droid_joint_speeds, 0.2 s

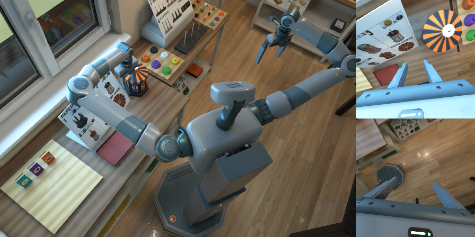R joints 13 112 12 120 -58 100 -148, 360 -483 475, 0 0 -100, 0 -100 0, 128. L joints 107 39 -111 99 -78 79 77, 620 231 260, -1 1 -100, 36 -93 -1, 55. Torso joints 735. Base. Camera -291 456 1490, 42 -28 -87, -41 -91 9

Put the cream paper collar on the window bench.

[0.00, 0.00, 0.00, 0.00, 0.00, 0.00, 0.00, 0.00, -0.08, -0.42, 0.08, -0.68, 0.12, 0.05, -0.95, 0.55, 0.000, 0.000, 0.000, 0.00]
